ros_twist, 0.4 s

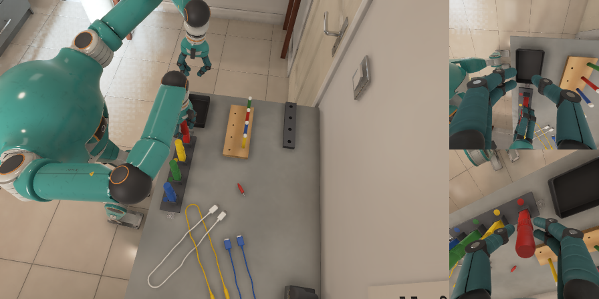R 436 57 114, 0 0 -100, 34 94 0, 31, tips 0 -25 146, 12 23 147, -12 23 147. L 435 249 196, -12 0 -99, 99 0 -12, 24, tips 0 21 146, 12 -20 146, -12 -20 146. Base. Camera 639 -433 948, -6 46 -89, 99 15 2

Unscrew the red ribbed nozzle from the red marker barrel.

right_twist: {linear: {x: -0.002, y: 0.007, z: 0.000}, angular: {x: -0.01, y: 0.00, z: -2.08}}
right_gripper: {position: 0.030}
right_thumb: {thumb_x: 0.000, thumb_y: 0.000, thumb_z: 0.000}
right_index: {index_x: 0.000, index_y: 0.000, index_z: 0.000}
right_middle: {middle_x: 0.000, middle_y: 0.000, middle_z: 0.000}
left_twist: {linear: {x: 0.000, y: 0.000, z: 0.000}, angular: {x: 0.00, y: 0.00, z: 0.00}}
left_gripper: {position: 0.025}
left_thumb: {thumb_x: 0.000, thumb_y: 0.000, thumb_z: 0.000}
left_index: {index_x: 0.000, index_y: 0.000, index_z: 0.000}
left_middle: {middle_x: 0.000, middle_y: 0.000, middle_z: 0.000}
cmd_vel: {linear: {x: 0.000, y: 0.000}, angular: {z: 0.000}}
